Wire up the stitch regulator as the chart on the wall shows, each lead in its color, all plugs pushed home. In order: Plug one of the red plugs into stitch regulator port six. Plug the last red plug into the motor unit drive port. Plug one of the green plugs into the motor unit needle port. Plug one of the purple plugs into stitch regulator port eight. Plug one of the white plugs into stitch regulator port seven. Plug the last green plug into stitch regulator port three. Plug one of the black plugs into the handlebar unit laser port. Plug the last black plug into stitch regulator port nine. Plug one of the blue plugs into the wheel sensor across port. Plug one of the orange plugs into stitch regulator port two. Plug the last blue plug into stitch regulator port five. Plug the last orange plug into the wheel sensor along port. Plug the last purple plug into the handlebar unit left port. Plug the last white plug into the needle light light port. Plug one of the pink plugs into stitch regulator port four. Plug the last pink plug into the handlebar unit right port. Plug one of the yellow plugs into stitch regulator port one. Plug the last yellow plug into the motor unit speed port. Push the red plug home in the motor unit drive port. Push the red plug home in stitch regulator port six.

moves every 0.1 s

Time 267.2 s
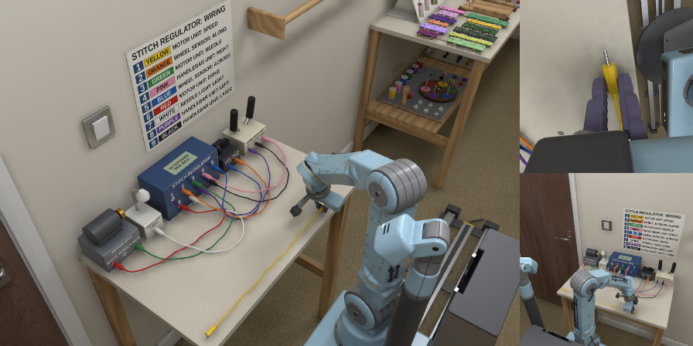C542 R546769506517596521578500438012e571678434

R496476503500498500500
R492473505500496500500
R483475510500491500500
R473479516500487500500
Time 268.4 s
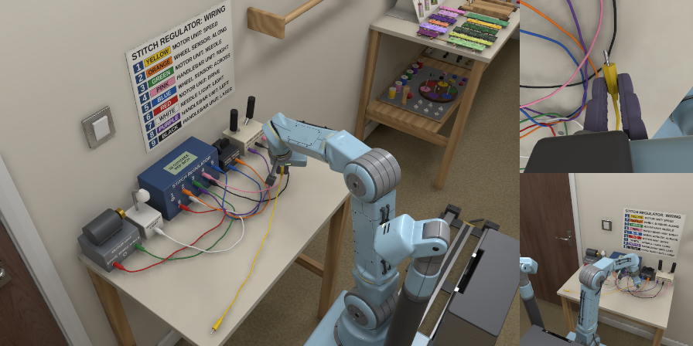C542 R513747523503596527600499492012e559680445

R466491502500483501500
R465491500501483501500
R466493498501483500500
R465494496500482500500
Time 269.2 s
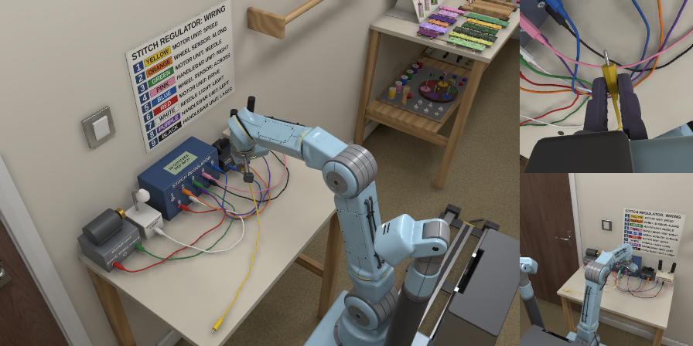C542 R483742519489596525590499544012e549683452

R471501475500484501500
R471503473500485500500
R470505472500486500500e492502502
R469506471500487500500
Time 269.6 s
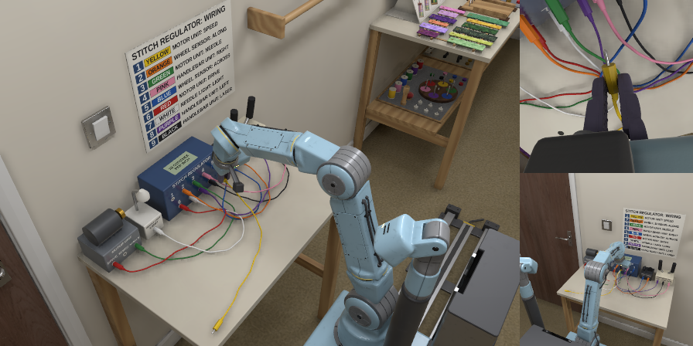C542 R470743508483596522577499564012e546684452

R468506472500488500500
R468506472500489500500
R470509472499491500500
R472513474500492501500
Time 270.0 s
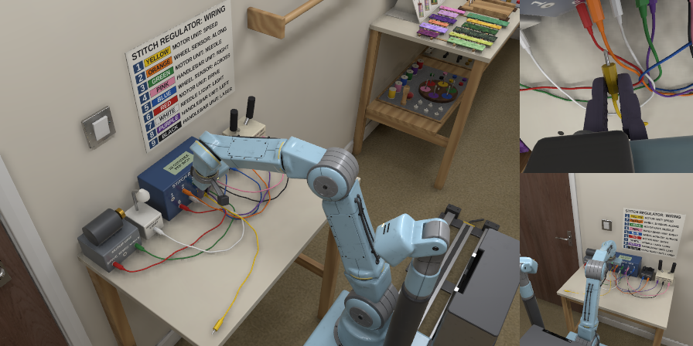C542 R456746496480596518566499575012e539686452

R474517482500494501500
R477517491500496500500
R480515501
R485510507
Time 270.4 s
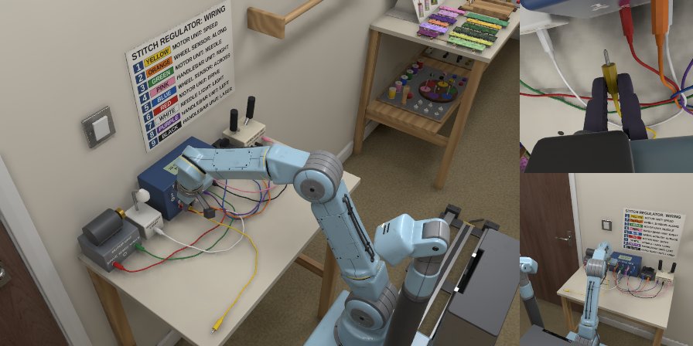C542 R445753491478596517560499580012e532689454

R490506508
R494504506
R497502503
hold
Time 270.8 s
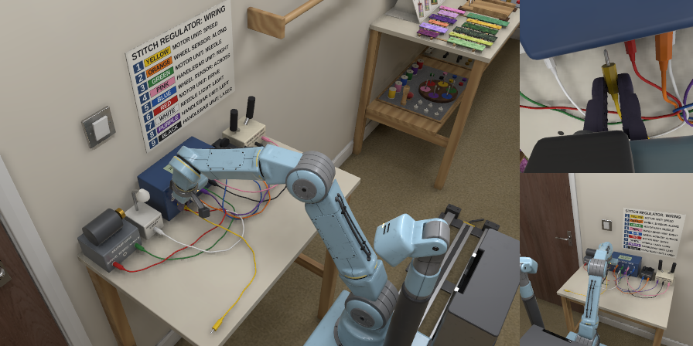C542 R442755494478596517561500580012e528692457

hold
hold
R499500502
R498500503
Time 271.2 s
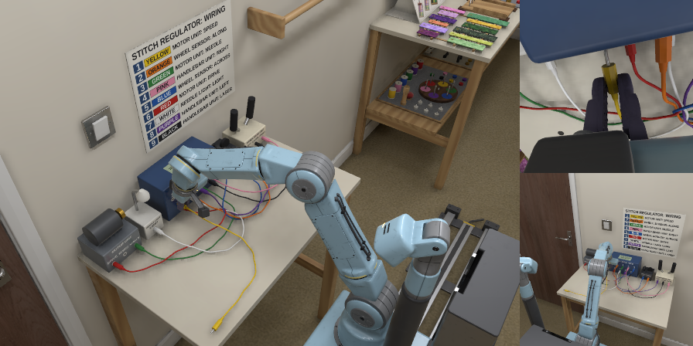C542 R442755495478596517561499580012e528692457

R498500504
R498499504
R497499503
R497500503
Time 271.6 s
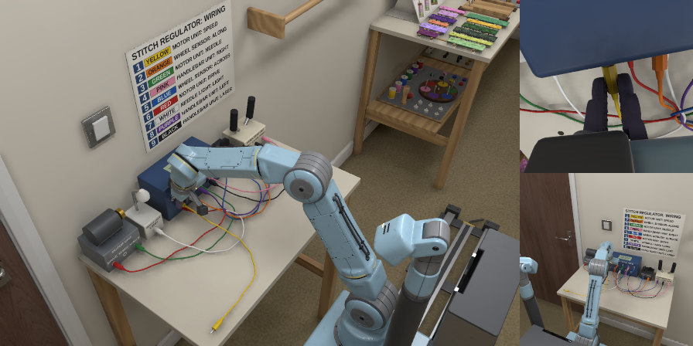C542 R441755496478596517561499580012e527693458

R497500503
R497500503
R496500502
R497501503
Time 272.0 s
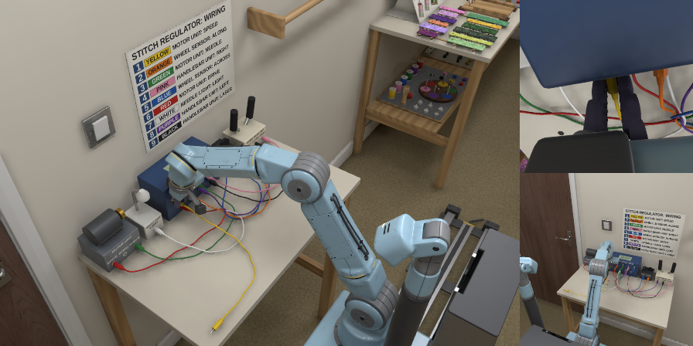C542 R439755497478596517561500580012e526694458

R497501503
R497501503
R497501503
R497501503
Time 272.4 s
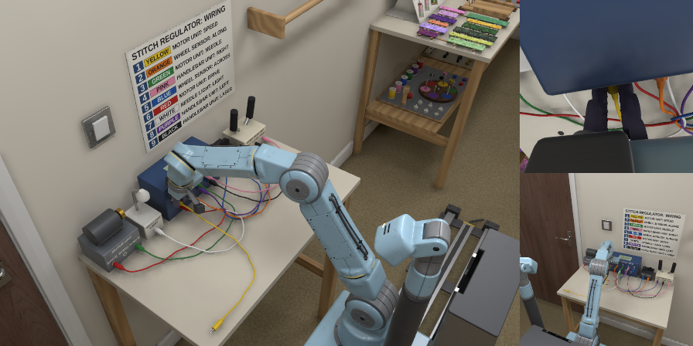C542 R439755497478596517561500579012e525694459

R496501504
R496501504
R495501504
R495500504
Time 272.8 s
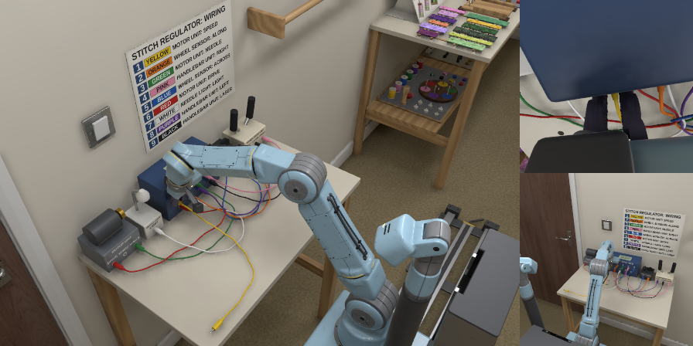C542 R438755498479596517561500579012e524695459

hold
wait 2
R499501502
R500501502
R501500501
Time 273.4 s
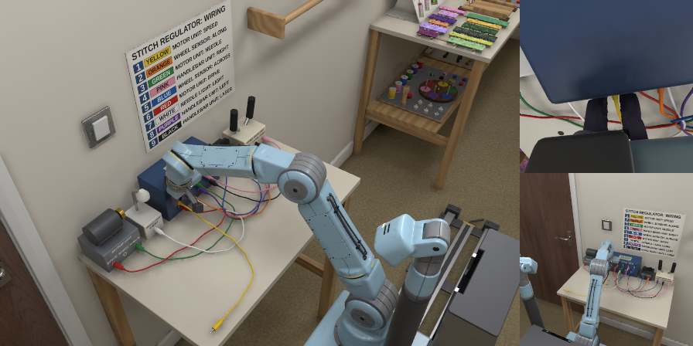C542 R438755498478596517561500580012e524695460

R502500501
hold
R502500500
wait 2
R501500500500500500514
